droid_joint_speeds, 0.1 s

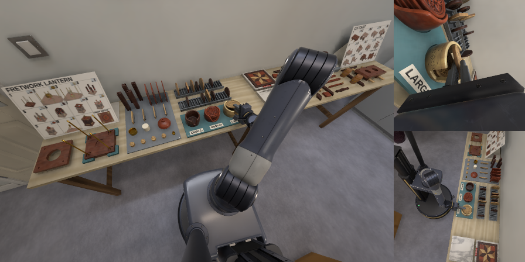R joints 44 49 112 -58 -59 -73, 511 -207 886, 93 11 -34, 34 4 94, 8. Torso joints 474. Base. Head -12 57. Camera 9 138 1486, 53 -11 -84, -20 -98 0

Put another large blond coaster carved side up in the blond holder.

[0.00, 0.05, 0.00, 0.03, -0.03, -0.05, 1.00, 0.000, 0.000, 0.000, 0.00, 0.00, 0.00]
